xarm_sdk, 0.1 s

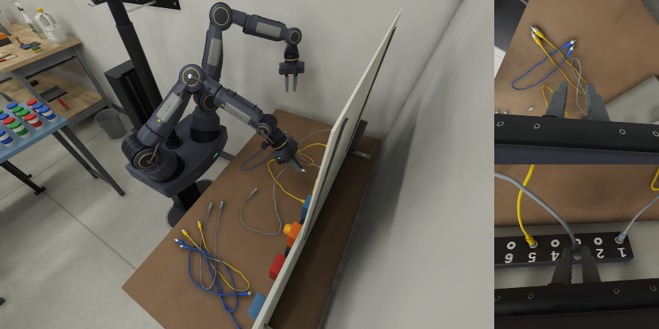R 586 113 946, 64 5 -77, -7 100 0, 12. L 378 465 1057, 16 -24 -96, 83 56 0, 25. Base. Camera 753 -469 1652, -39 53 -76, 85 53 -6
right.set_servo_cartesian([586.1, 113.3, 946.0, 179.8, 40.0, -175.9])
right.set_gripper_position(95)
left.set_servo_cartesian([378.1, 464.8, 1056.9, 179.9, 17.0, 124.1])
left.set_gripper_position(190)
base.move(0.0, 0.0, 0.0)

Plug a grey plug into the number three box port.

right.set_servo_cartesian([600.8, 118.7, 925.0, 180.3, 40.3, -179.5])
right.set_gripper_position(3)
left.set_servo_cartesian([378.4, 464.7, 1056.7, 179.9, 16.9, 124.0])
base.move(-0.1, 0.0, 0.0)
